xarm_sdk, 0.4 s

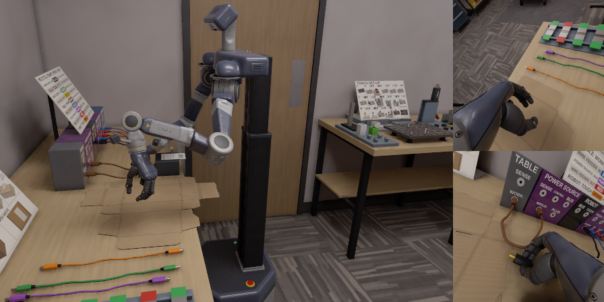R 453 49 20, 17 15 -98, 93 -34 11, 15, tips 16 30 124, 24 60 125, 6 60 125, -10 42 56, -22 41 52. L 442 509 143, 39 -2 -92, 77 -54 34, 28, tips 15 -25 124, 24 -68 125, 6 -69 125, -10 -40 66, -21 -39 59. Base. Camera 350 1539 667, -19 -92 -35, -98 20 2
right.set_servo_cartesian([452.5, 49.3, 20.2, 173.6, -11.1, 71.2])
right.set_gripper_position(135)
right.move_thumb(16.4, 30.0, 124.3)
right.move_index(23.5, 60.1, 125.0)
right.move_middle(6.0, 60.4, 125.3)
right.move_ring(-10.3, 41.8, 56.3)
right.move_little(-21.7, 41.2, 51.6)
left.set_servo_cartesian([442.1, 508.8, 142.8, 159.7, -11.5, 59.0])
left.set_gripper_position(249)
left.move_thumb(15.1, -25.3, 124.3)
left.move_index(23.5, -68.2, 125.2)
left.move_middle(6.1, -68.6, 125.3)
left.move_ring(-9.8, -40.1, 66.3)
left.move_little(-21.3, -39.0, 59.4)
base.move(0.0, 0.0, 0.0)

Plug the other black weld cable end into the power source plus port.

right.set_servo_cartesian([444.9, 37.4, 42.5, 174.1, -11.0, 70.2])
right.set_gripper_position(4)
right.move_thumb(16.4, 45.1, 120.3)
right.move_index(22.6, 53.2, 123.2)
right.move_middle(5.9, 52.4, 122.3)
right.move_ring(-10.1, 43.0, 55.8)
right.move_little(-21.6, 42.0, 50.7)
left.set_servo_cartesian([441.5, 508.8, 143.1, 159.7, -11.5, 59.0])
left.move_thumb(15.1, -25.0, 124.3)
left.move_ring(-9.9, -40.4, 66.1)
left.move_little(-20.6, -38.6, 58.7)
base.move(-0.1, 0.1, 0.0)
